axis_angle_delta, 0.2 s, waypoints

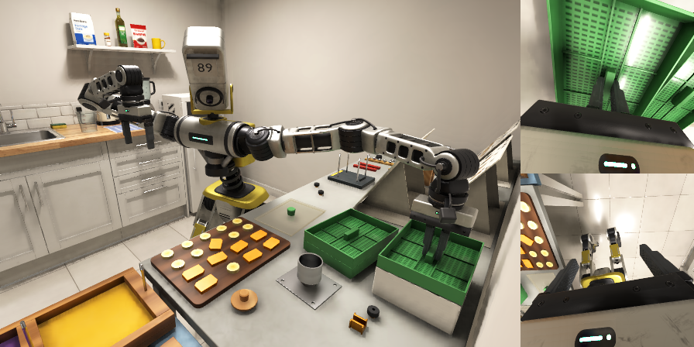R 281 -111 261, 0 0 -100, 0 -100 0, 110. L 151 753 102, 0 0 -100, -18 -98 0, 14. Base. Camera 809 716 486, -78 -51 -35, -55 83 0

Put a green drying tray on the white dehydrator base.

right position: 0.0 0.0 0.0
left position: 0.0 0.0 -0.1; gripper: 0.0
base: 0.0 0.0 0.0
